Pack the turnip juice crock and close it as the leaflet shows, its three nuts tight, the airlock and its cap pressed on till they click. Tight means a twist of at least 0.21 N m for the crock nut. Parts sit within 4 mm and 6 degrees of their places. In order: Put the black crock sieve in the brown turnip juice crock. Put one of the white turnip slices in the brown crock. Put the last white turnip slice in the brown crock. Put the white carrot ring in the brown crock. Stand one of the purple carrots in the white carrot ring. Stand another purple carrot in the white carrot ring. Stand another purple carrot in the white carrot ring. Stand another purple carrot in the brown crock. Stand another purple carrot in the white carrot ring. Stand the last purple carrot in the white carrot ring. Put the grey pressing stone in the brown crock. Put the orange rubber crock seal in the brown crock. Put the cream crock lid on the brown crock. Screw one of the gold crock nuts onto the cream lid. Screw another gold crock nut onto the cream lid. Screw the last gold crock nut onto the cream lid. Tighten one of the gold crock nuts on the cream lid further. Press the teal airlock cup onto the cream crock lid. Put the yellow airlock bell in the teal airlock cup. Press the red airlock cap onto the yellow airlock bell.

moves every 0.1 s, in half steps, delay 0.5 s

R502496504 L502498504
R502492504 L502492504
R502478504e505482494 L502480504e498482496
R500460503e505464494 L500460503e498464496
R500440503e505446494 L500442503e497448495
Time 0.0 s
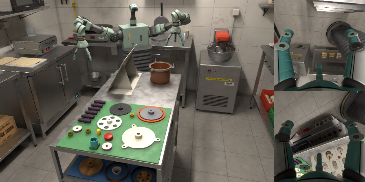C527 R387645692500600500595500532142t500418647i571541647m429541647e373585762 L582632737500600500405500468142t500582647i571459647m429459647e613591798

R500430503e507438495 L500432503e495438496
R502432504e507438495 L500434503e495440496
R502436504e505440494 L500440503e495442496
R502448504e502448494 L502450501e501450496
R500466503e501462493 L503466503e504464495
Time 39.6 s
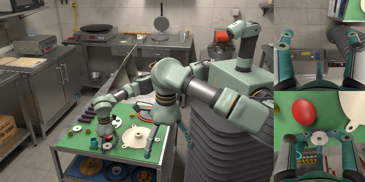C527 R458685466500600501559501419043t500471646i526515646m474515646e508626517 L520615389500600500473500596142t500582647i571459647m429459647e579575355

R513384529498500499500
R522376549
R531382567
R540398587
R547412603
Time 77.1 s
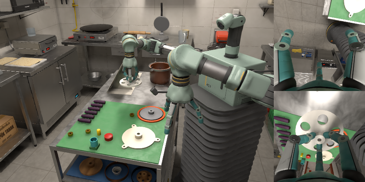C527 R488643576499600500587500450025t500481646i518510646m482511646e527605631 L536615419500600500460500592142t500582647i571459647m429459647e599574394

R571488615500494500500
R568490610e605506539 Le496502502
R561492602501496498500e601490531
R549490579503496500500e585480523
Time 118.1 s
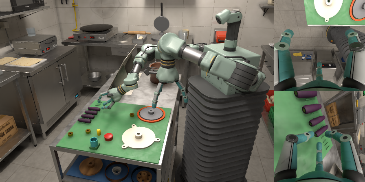C527 R442675551421562504474460588035t500475646i522513646m478512646e518609606 L530615460500600500474500597142t500582647i571459647m429459647e589574426

R493510505
R484524507499500502500
R474536510
R468538510
R471530510
R474520510
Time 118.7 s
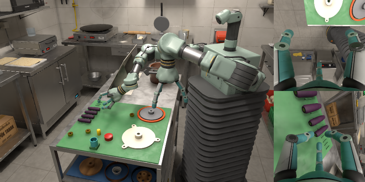C527 R442675551421562504474460588035t500475646i522513646m478512646e518609606 L530615460500600500474500597142t500582647i571459647m429459647e589574426

R480508509
R482504509
R489502507
R495500503
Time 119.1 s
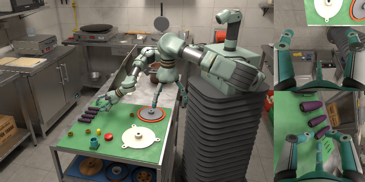C527 R437681552421561504474460588035t500475646i522513646m478512646e518614605 L530615460500600500474500597142t500582647i571459647m429459647e589574426

Rt500499501
Rt500503501i497498501m503499501
Rt500503501m504498501
Rt500505500i496498500m504498500
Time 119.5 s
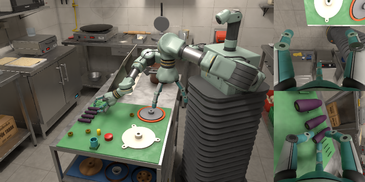C527 R433683553421561504474461588035t500475646i522513646m478512646e518617603 L530615460500600500474500597142t500582647i571459647m429459647e589574426

R502498501t500505500i495497500m505497500
Rt500503499i496498498m505497498
Rt500507496i490494495m512492494
Rt500507496i491495495
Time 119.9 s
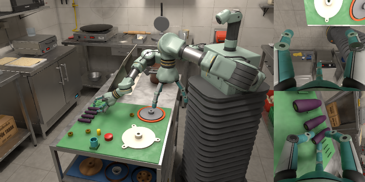C527 R433683553421561504474461588032t500477647i521512647m479512647e518618603 L530615460500600500474500597142t500582647i571459647m429459647e589574426

Rt500506498i495497498m508493496
Rt500507497i494497497m510491494
Rt500509496i492496496m512490493
Rt500510495i491495495m513489492
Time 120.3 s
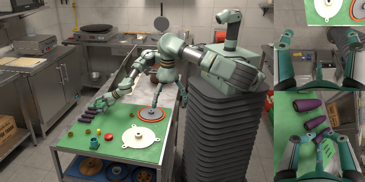C527 R432684553421561504474461588024t500480647i516509646m482512647e518618603 L530615460500600500474500597142t500582647i571459647m429459647e589574426

R502484501
R502460501498500499500i492495496
R502434501488506498500
R502414504474516497500
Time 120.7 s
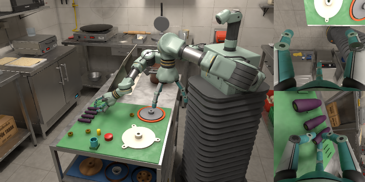C527 R432684554421561504474460588021t500481646i513508644m483511646e518618603 L530615460500600500474500597142t500582647i571459647m429459647e589574426

R506408508463526495500i494497497m513488492
R508406509455530494500
R512406510452532492500
R515404513452532492500
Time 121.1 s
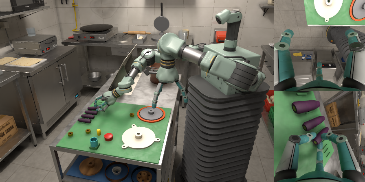C527 R432681553421561504474461588019t500481646i512507643m483511646e518617603 L530615460500600500474500597142t500582647i571459647m429459647e589574426

R520402514452534492500i494498497m512487492
R524400515454534490500
R530402520454534490500
R537402525456534490500
